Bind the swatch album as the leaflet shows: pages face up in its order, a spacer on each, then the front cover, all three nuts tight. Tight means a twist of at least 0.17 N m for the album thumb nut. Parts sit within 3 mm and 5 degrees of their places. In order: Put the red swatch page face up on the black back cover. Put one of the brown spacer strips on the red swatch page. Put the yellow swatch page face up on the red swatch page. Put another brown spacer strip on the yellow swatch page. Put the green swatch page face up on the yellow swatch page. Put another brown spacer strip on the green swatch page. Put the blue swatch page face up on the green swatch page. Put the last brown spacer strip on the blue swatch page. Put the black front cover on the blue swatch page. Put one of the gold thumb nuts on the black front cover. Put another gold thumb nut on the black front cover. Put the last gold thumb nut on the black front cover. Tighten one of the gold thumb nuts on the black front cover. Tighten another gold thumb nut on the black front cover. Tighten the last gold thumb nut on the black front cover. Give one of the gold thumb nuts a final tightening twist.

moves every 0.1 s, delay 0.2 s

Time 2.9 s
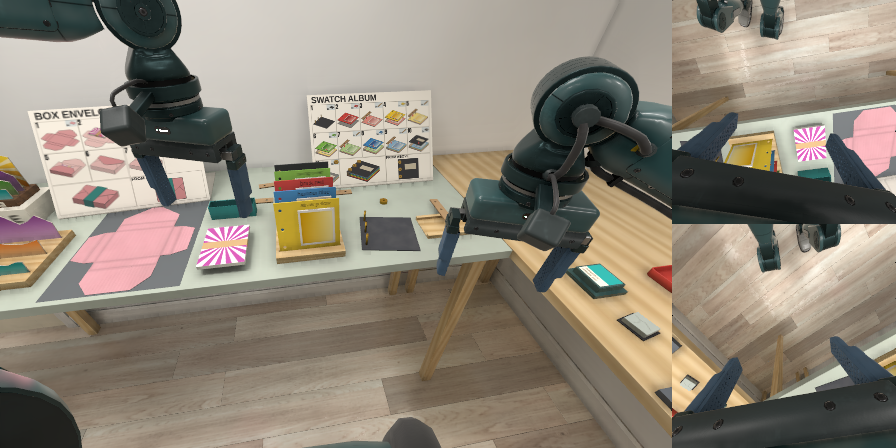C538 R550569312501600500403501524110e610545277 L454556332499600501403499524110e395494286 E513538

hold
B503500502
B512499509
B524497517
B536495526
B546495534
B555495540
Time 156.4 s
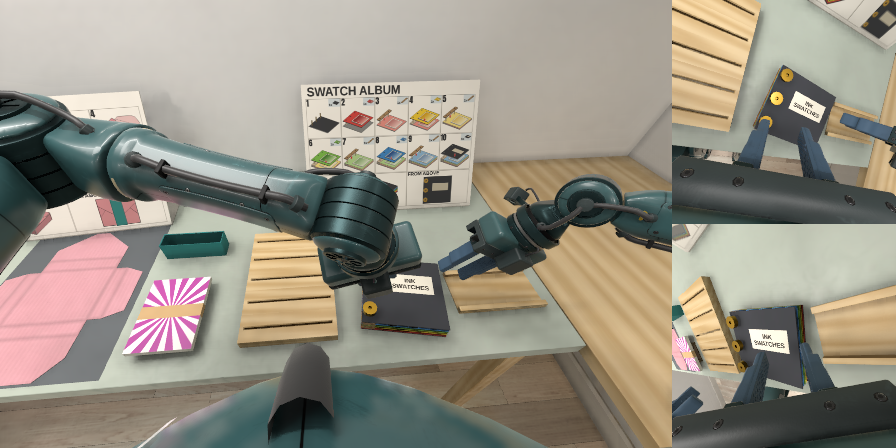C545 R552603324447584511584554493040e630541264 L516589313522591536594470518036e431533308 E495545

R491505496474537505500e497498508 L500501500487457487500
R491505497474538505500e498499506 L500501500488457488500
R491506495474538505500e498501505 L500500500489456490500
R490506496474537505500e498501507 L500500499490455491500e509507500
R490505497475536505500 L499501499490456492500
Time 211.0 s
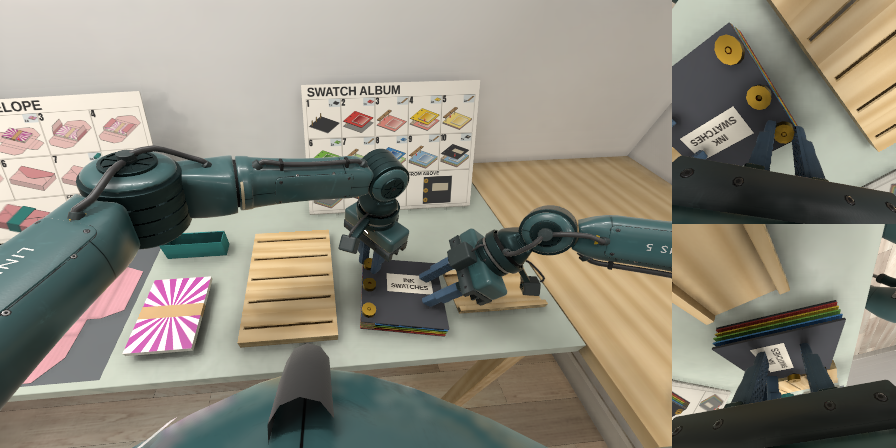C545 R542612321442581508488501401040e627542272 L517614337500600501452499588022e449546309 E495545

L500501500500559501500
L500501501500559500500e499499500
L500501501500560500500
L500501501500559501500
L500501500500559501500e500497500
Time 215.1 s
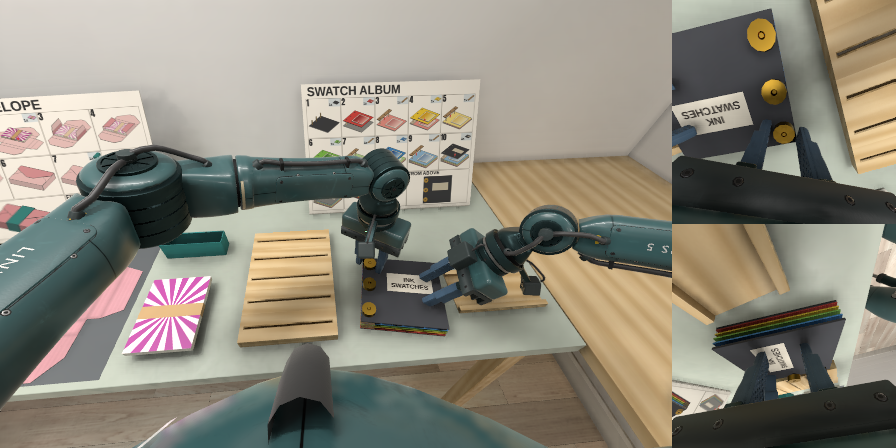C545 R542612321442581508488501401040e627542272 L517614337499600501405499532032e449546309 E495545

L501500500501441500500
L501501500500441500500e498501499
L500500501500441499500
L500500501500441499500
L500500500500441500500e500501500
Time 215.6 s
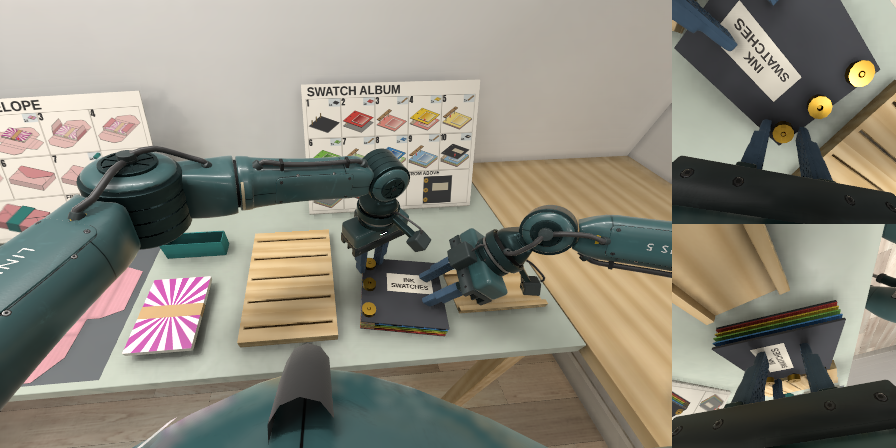C545 R542612321442581508488501401040e627542272 L517614336498600500419499441032e449546309 E495545

L500501500500445500468
L500501500500464500500
L500501500500486500500
hold
L501501500500504500500
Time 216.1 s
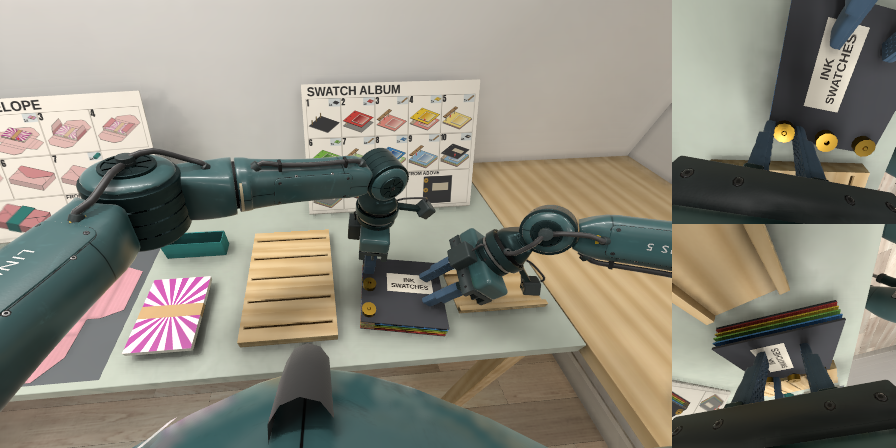C545 R542612321442581508488501401040e627542272 L517614336499600499490499401023e449547309 E495545

L501501501500525500500
L501501501500548500500e500497500
L501501500500559500500
L500501500500562501500
L500501500500563501500e501498500
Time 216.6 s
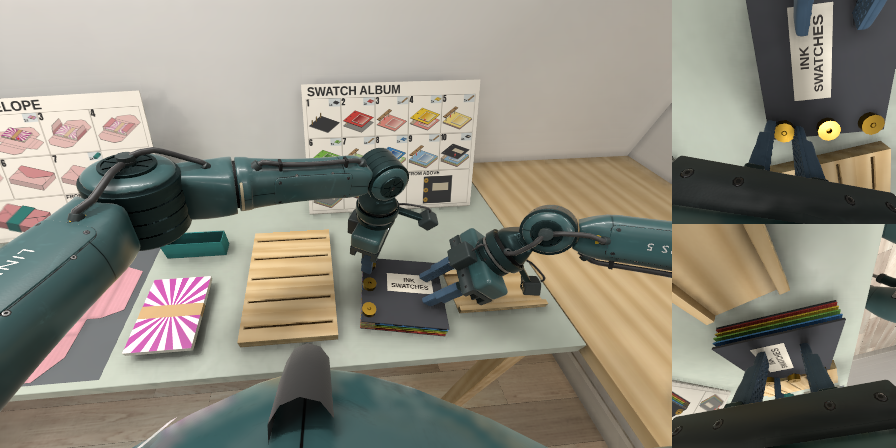C545 R542612321442581508488501401040e627542272 L517614336499600500439499421022e449547309 E495545

L500501500500562500500
L500501500499561501500
L499501500500562501500e502498501
L499501500500561501500
L499501500499561501500
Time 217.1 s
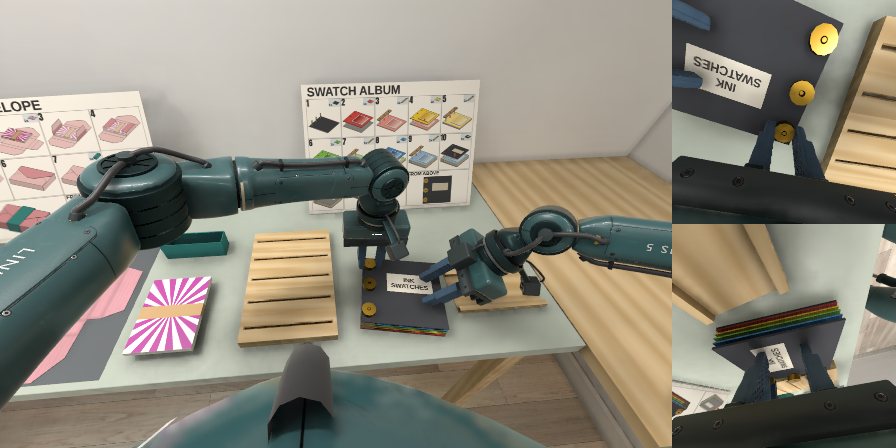C545 R542612321442581508488501401040e627542272 L517614337499600501400499509022e449547309 E495545

L499501500499562501500e501498500
L499501500500563501500
L499501501500562501500
L499501501500562501500e501498500
L499501501500562501500
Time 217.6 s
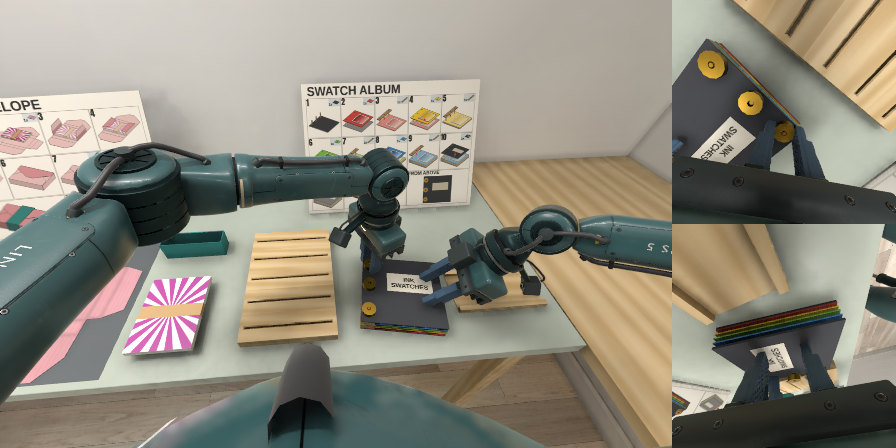C545 R541612321442581507488501401040e627542272 L517614337501600501464499593022e449545309 E495545

L499501501500562501500
L499501501500562501500
L499501501500562501500e500497500
L499501502500562501500
L499501502500562501500
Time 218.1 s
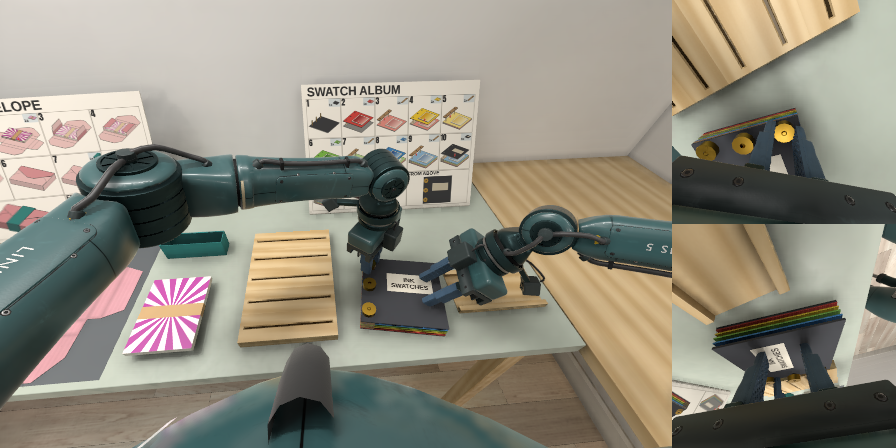C545 R542612321442581508488501401040e627542272 L518614337501600500567499574022e449546309 E495545

L499501502500562500500e499497500
L500501501500558500500
L500501501500538500500
L500501501500517500500
hold
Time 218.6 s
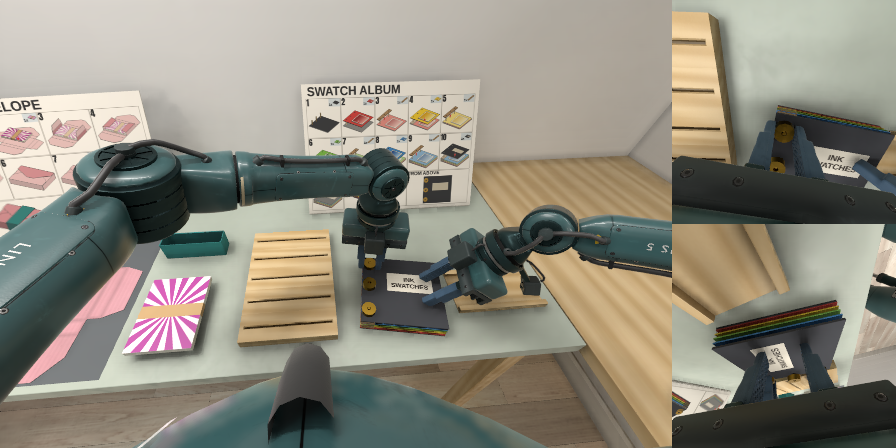C545 R542612321442581508488501401040e627542272 L518614337500600499597499476022e449545309 E495545

hold
L500501501500501500514
hold
hold
hold
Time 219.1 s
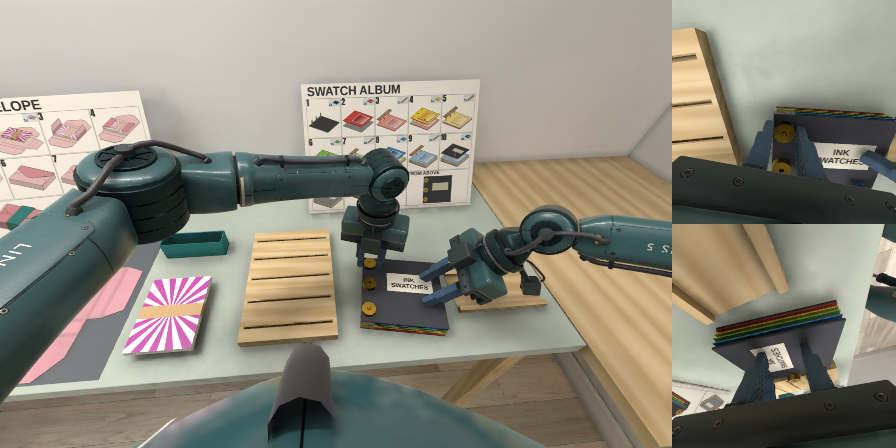C545 R542612321442581508488501401040e627542272 L518614337500600499596500473030e449545309 E495545

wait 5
L501501500
hold
hold
L500493500
L500486499500497500500
L500485499501483500500
L500490497500468500500
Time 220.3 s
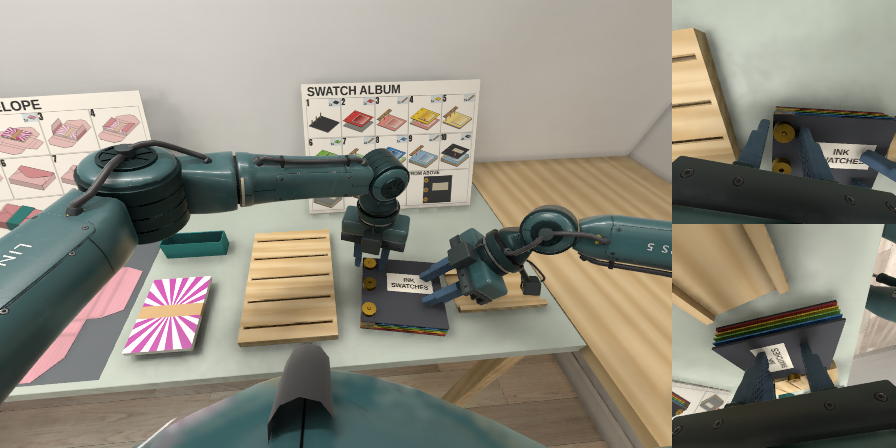C545 R542612321442581508488501401040e627542272 L518614336500600499596499473036e449544309 E495545

L500495497500457500500e500495501
L500498496500451500500e498496500
L500500496500449500500e498498500
L500501496500448500500e499500500
L500502496500448500500e499501500
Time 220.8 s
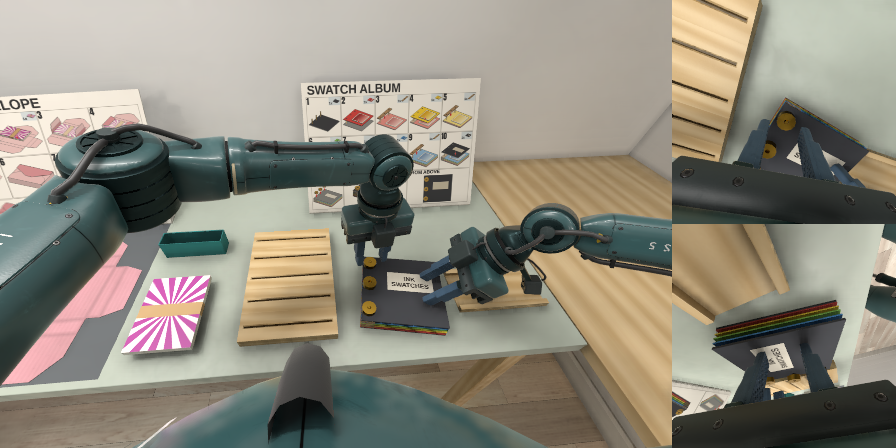C545 R541612321442581507488501401040e627542272 L518609335501600500592499538036e448541309 E495545

L500500496500447500500e498499500
L500500496500448500500e499500500
L499500496500447500500e497500500
L500500495500448500500e498499500
L500501495500448500500e499499500
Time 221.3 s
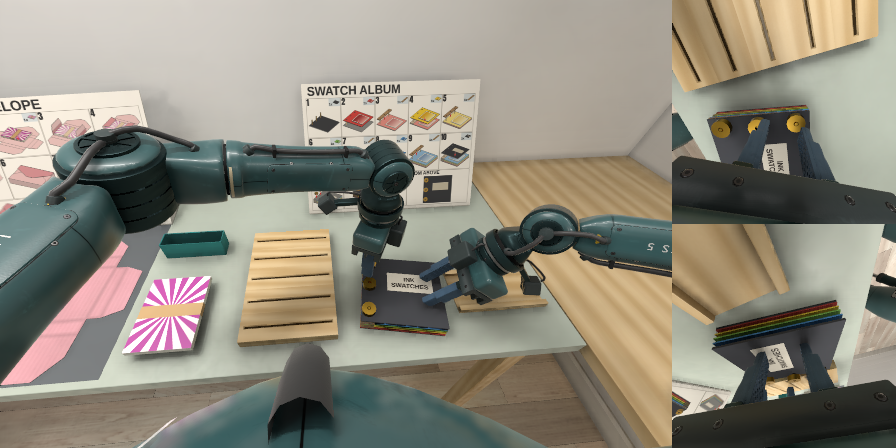C545 R542611321442581508488501401040e627542272 L517609333500600501523499597036e447541309 E495545

L500500496500448500500e499500500
L500500496500448499500e496500500
L500500496500448499500e496500500
L500499495500447500500e498499500
L500499495500447500500e498499500
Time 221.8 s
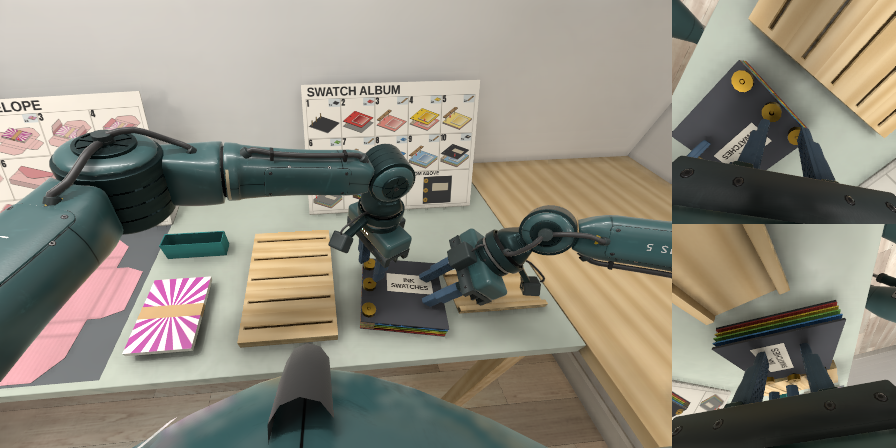C545 R542611321442581508488501401040e627542272 L516608330500600502436499577036e446541309 E495545

L500500495500448500500e499501500
L500500496500447500500e499500500
L500500496500448500500e499499500
L500500496500447500500e499500500
L500500496500448499500e497501500
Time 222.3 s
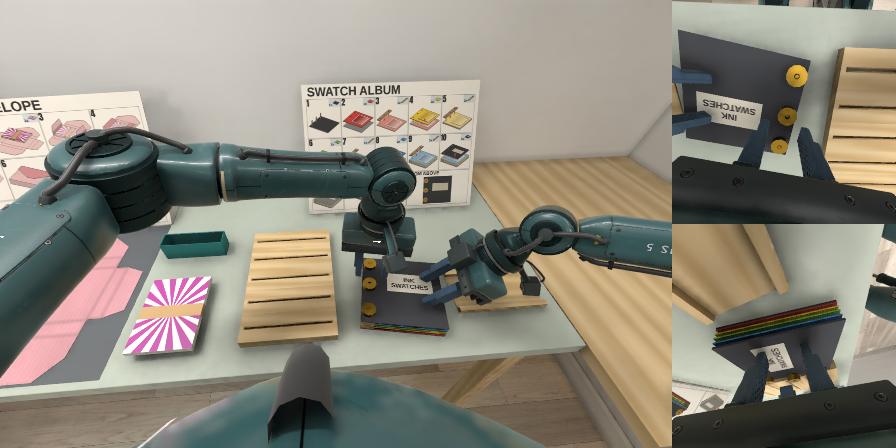C545 R542612321442581508488501401040e627542272 L516608327499600501400499492036e445541309 E495545

L500500496500448499500e497501500
L500500496500450500500e498498500
L500499497500455500500
L501499497500463500500
L500500499500473500500
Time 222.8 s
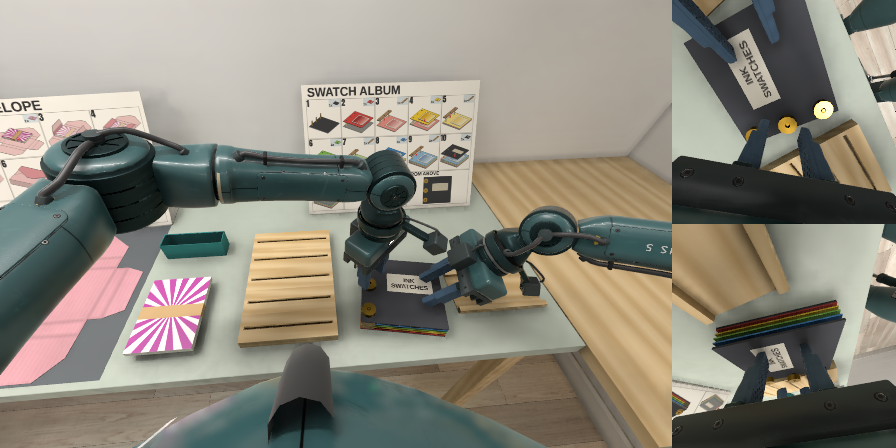C545 R542612321442581508488501401040e627542272 L516608324499600500439499421036e444541309 E495545

L500501499500483500500
L500500500500492500500
hold
hold
L500505500
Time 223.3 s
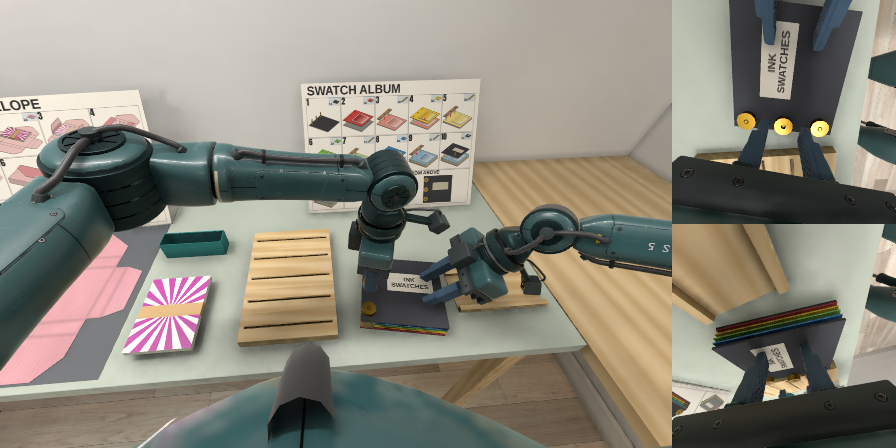C545 R542611321442581508488501401040e627542272 L517607323499600500478500403036e444541309 E495545

L499509500500500500497
L499512501500500500507
L499512501
L500510501
L500508500
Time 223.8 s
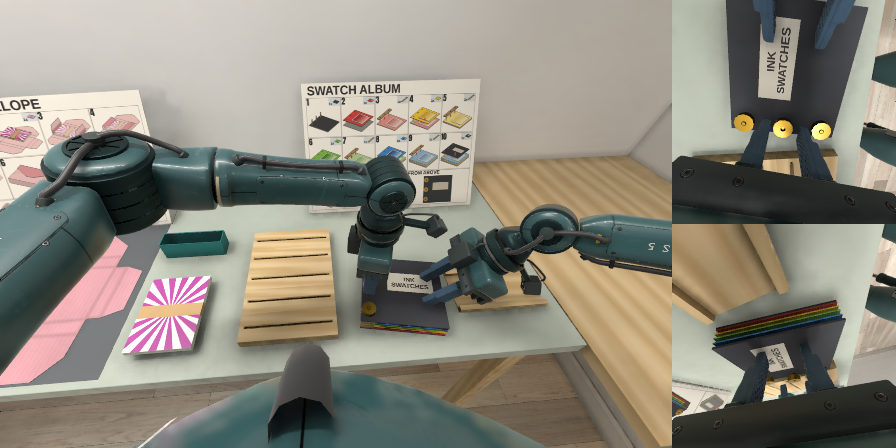C545 R542611321442581508488501401040e627542272 L516610323499600500478500403033e444542309 E495545

hold
hold
hold
L500500501500500500467
hold
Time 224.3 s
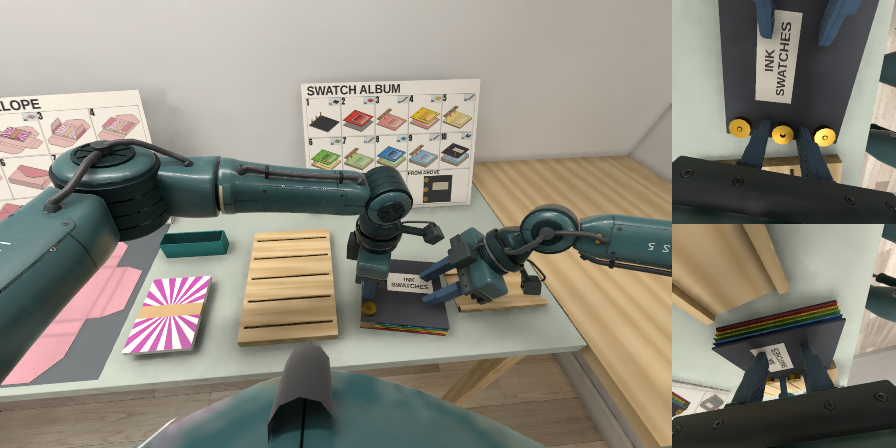C545 R542611321442581508488501401040e627542272 L516613323499600500478500403033e444544309 E495545

hold
hold
hold
hold
L500500500499524500500
L500501500499548500500e500497500
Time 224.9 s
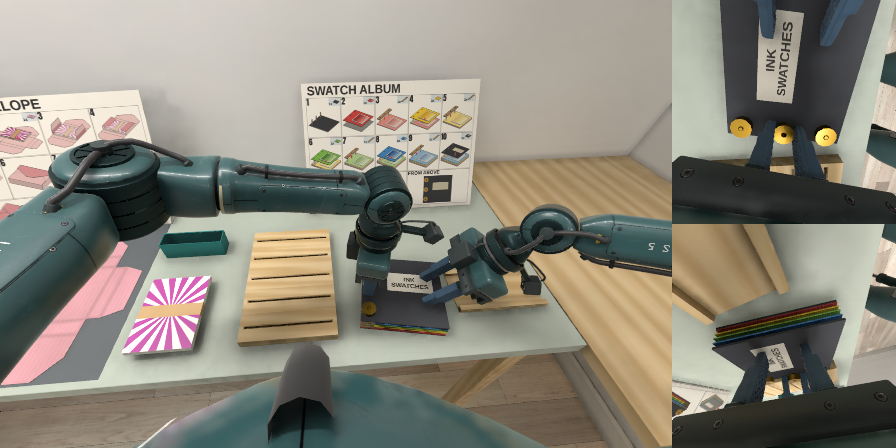C545 R542611321442581507488501401040e627542272 L516613323499600500478500403022e444544309 E495545

L501500500500558501500
L501500500500559501500
L501501500499560500500e500499500
L501501500499559500500
L501501500499559501500
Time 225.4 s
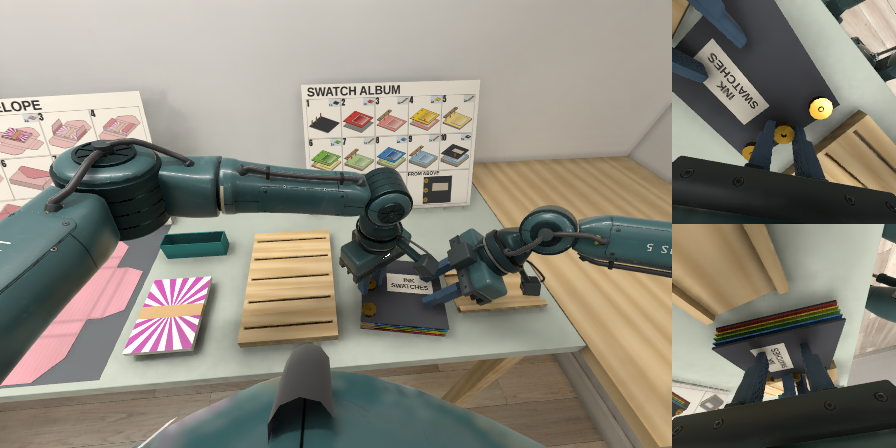C545 R542612321442581507488501401040e627542272 L516614324499600501407499463022e444543309 E495545

L501501500499560501500e502499500
L501501500500560501500
L501501500500560500500
L501501500499559500500e501499500
L501501500500561501500
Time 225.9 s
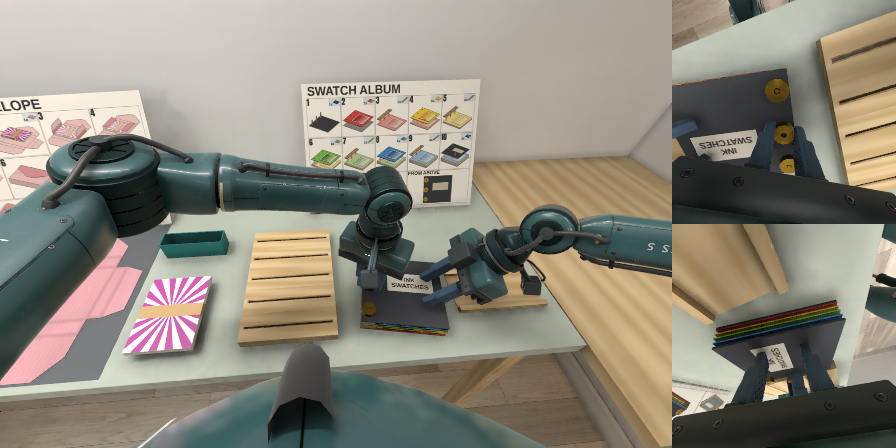C545 R542611321442581507488501401040e627542272 L515614324500600502422499563022e444543309 E495545

L501501500500560501500
L501501500499559500500e500498500
L501501500499559500500
L501501500500560500500
L501501500500559500500
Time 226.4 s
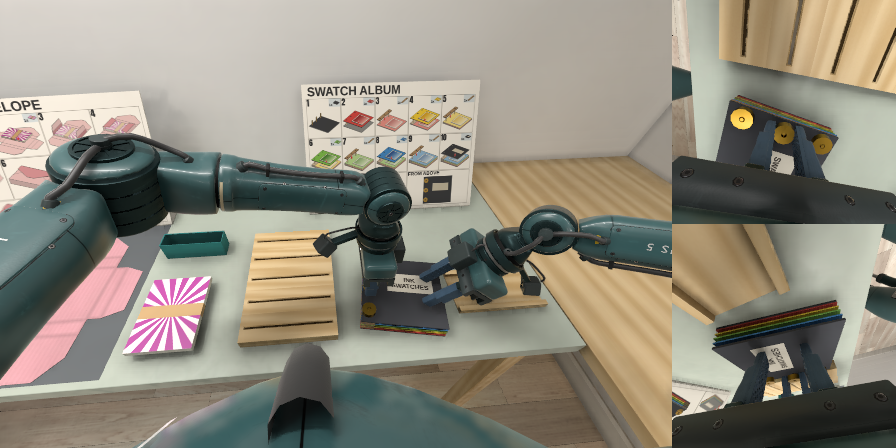C545 R542612321442581507488501401040e627542272 L516614325501600501519499598022e445542309 E495545

L501501500500559501500e502499500
L501501500500559501500
L501501500499560501500
L501501500499560500500e500499500
L500501500499559500500
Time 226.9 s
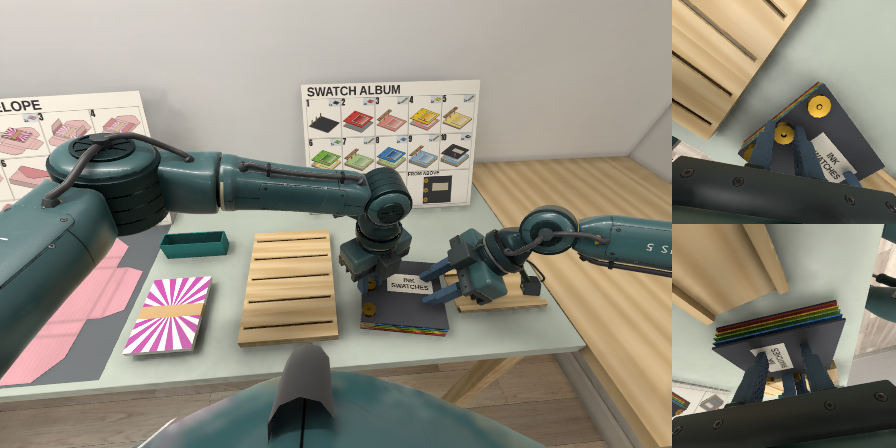C545 R542612321442581507488501401040e627542272 L517614325501600501591499541022e445542309 E495545

L500501500499559500500
L500501500499559500500e499499500
L500501500500560501500
L500501499500556501500
L500501499499536501500
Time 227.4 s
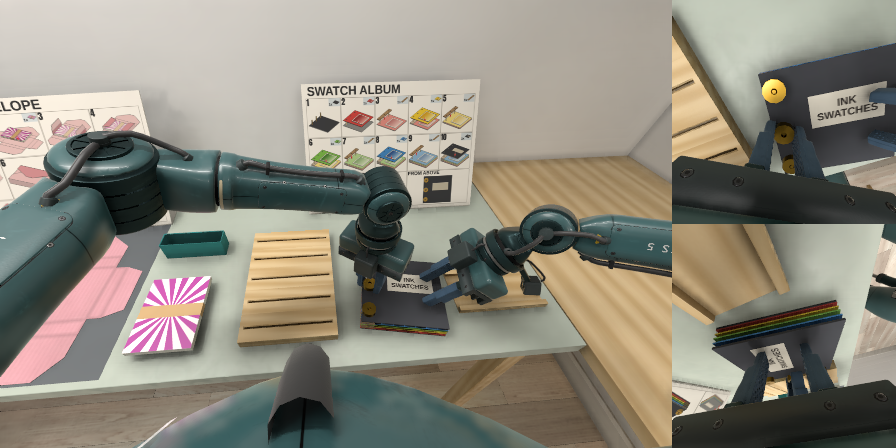C545 R542611321442581507488501401040e627542272 L517614324500600499580500440022e444541309 E495545

L500501500499514500500
hold
hold
L500501500500500500514
L500501500500500500510
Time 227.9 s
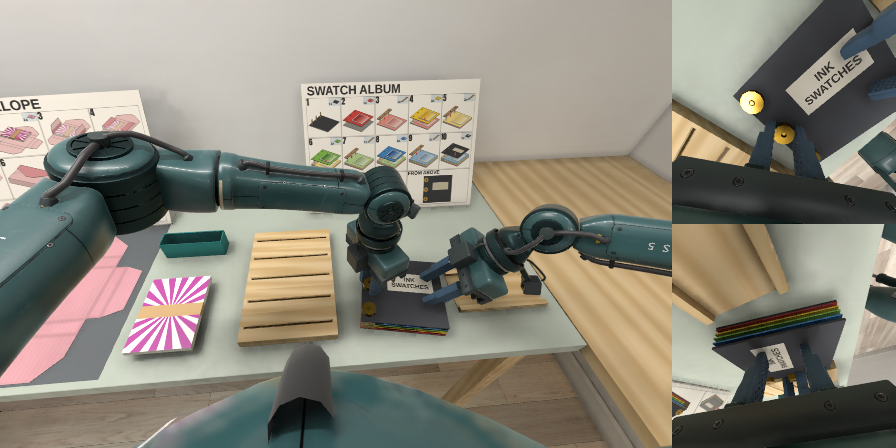C545 R542611321442581507488501401040e627542272 L517614324500600499547500412022e444542309 E495545

hold
hold
L500500501500496500500
L500500501500476500500e501498500
L500500501500455500500
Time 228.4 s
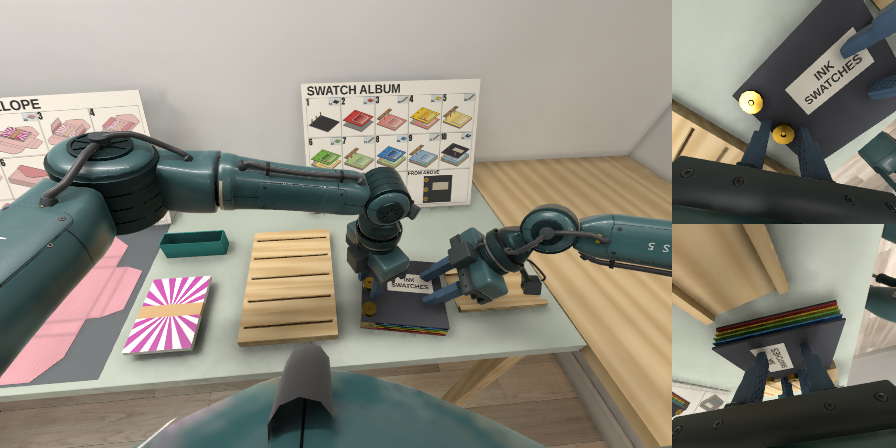C545 R542611321442581507488501401040e627542272 L517614323500600500547500412032e444542309 E495545

L501501500500444500500e502499500
L501501500500442500500
L500500500500441500500
L500500500500440500500e500499500
L500501501500442500500
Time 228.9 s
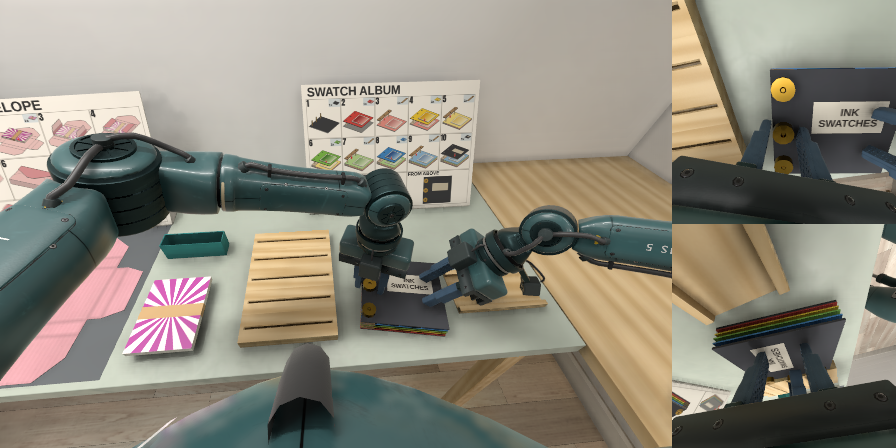C545 R542612321442581507488501401040e627542272 L517614324500600500599500488032e445542309 E495545

L500500501500442500500
L500500501500441500500e500499500
L500500500500441500500
L501500500501441500500
L500501500501441500500
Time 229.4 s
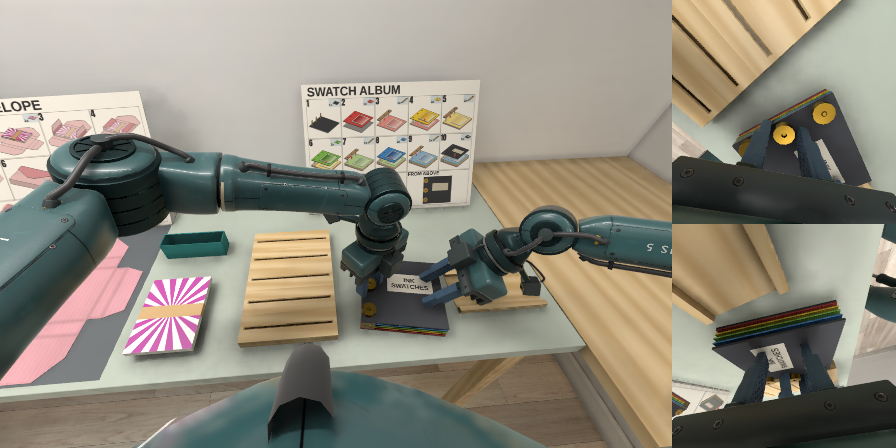C545 R542612321442581507488501401040e627542272 L516614325501600500568499573032e445542309 E495545

L500501500500441500500e500500500
L500500501500440499500
L500500501500441499500
L500500501500442500500e500499500
L500501501500442500500
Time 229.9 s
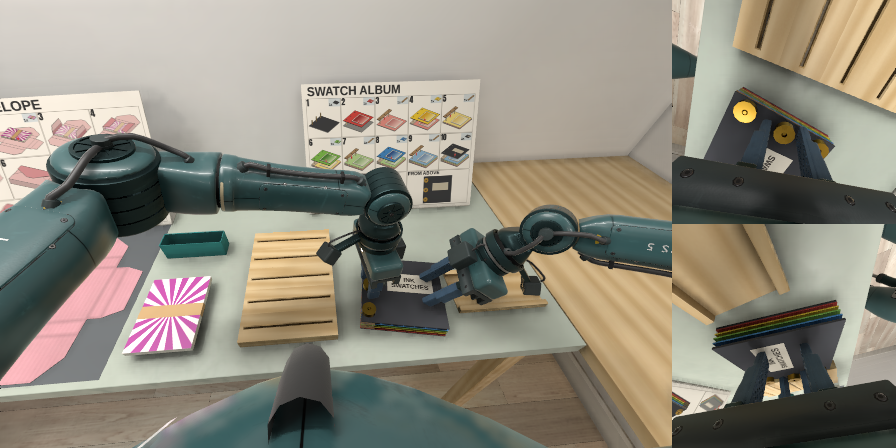C545 R542612321442581507488501401040e627542272 L516614325500600502469498595032e445542309 E495545

L501500501500441500500
L500501500500440500500
L500500500500442500500e500500500
L500501500500442500500
L500500500501441500500
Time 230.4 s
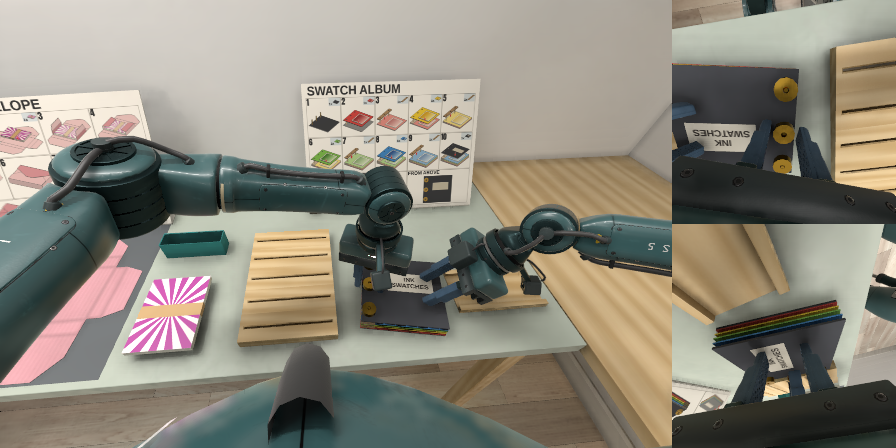C545 R542611321442581507488501401040e627542272 L515614324499600501400498509032e445543309 E495545

L500501500501442499500e498502500
L501500500500442499500
L500500501500442500500e501500500
L500500501500445500468
L500500500500464500500
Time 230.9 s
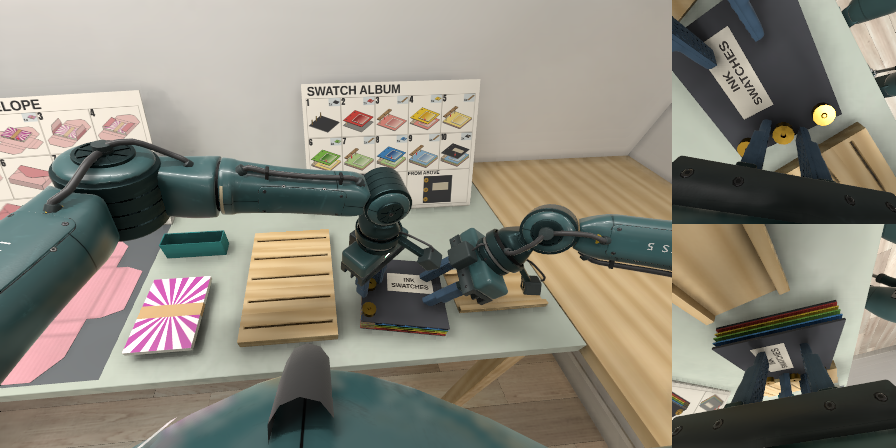C545 R542611321442581507488501401040e627542272 L516614323499600500434499424032e444544309 E495545

L500501500
L501501500500498500500
L501501500500504500500
L500501500500524500500
L500501500500545500500e499497500
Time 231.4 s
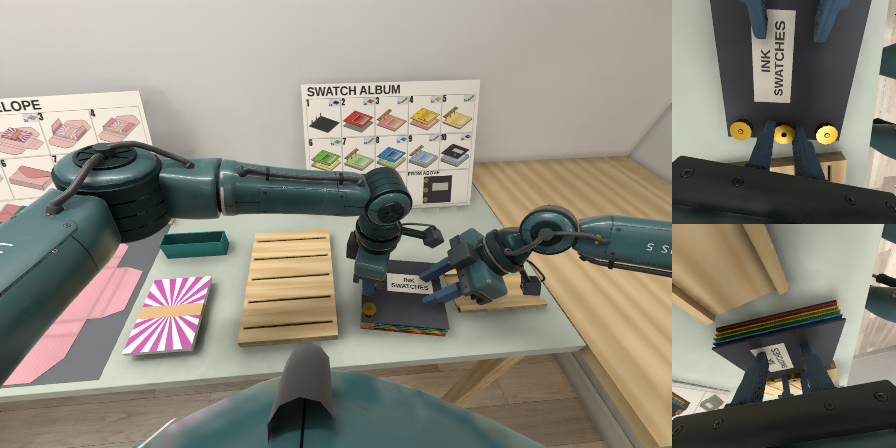C545 R542612321442581507488501401040e627542272 L516614323499600500471500404022e444545309 E495545

L500501500499556500500
L500501501500558500500
L500501501500558500500e502497501
L500501501499559501500
L500501501500559501500
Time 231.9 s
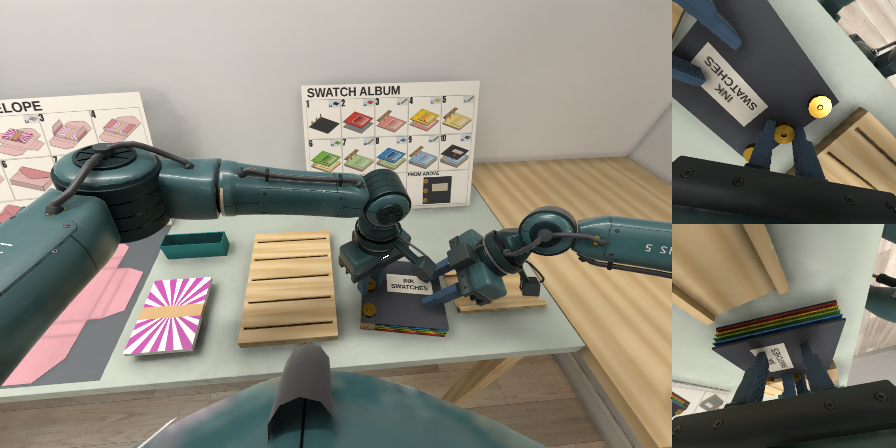C545 R542612321442581507488501401040e627542272 L516614324499600501405499467022e444544309 E495545

L500501501500559501500e502498500
L500501501500559501500
L500501500500559501500
L500501500500559501500e501499500
L500501500500559501500
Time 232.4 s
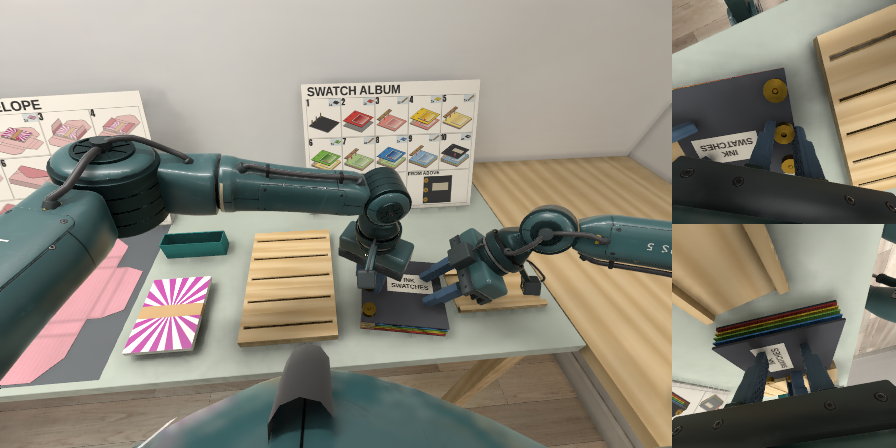C545 R542612321442581507488501401040e627542272 L515614324500600502419499558022e444543309 E495545

L500501500500559501500
L500501500500559501500e501499500
L500501500500559501500
L500501501500558501500e501498500
L500501501500559501500
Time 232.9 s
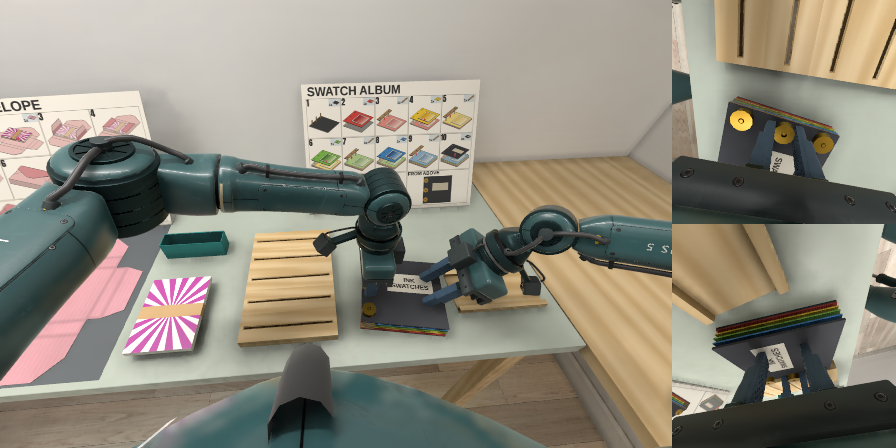C545 R542612321442581507488501401040e627542272 L516614325501600501511499599022e444543309 E495545

L500501501500559501500e501497500
L500501501500559501500
L500501501500559501500
L500501501500559501500e501500500
L500501501499558500500
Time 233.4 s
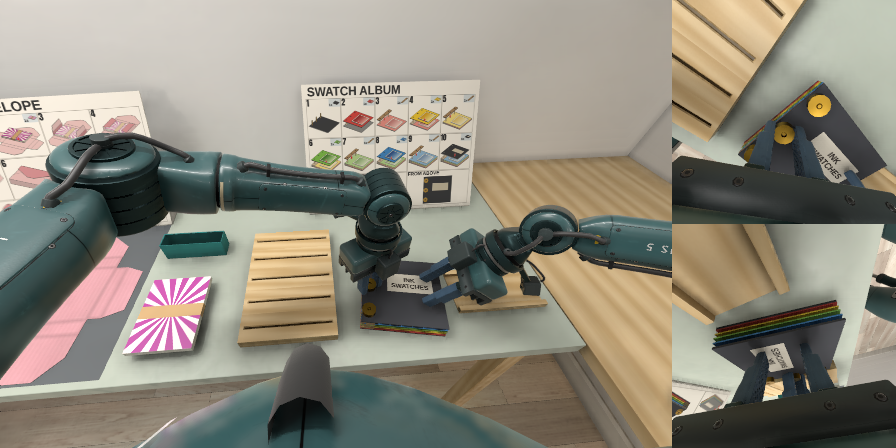C545 R542612321442581507488501401040e627542272 L517614325501600500596499529022e445542309 E495545

L500501501499558501500e501498500
L500501501500559501500
L500501501500560500500
L500501500500556500500e500499500
L500501500500535500500
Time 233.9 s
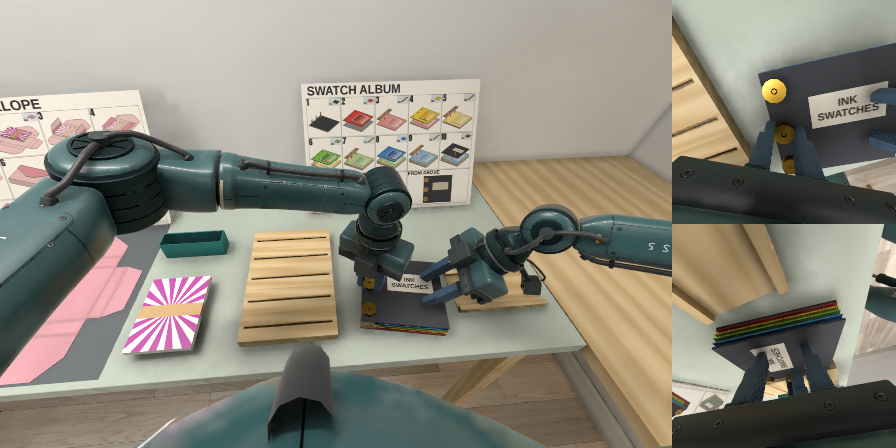C545 R542611321442581507488501401040e627542272 L517614324500600499580499439022e445542309 E495545

hold
hold
hold
L500501500500500500515
L500501500500500500510
hold
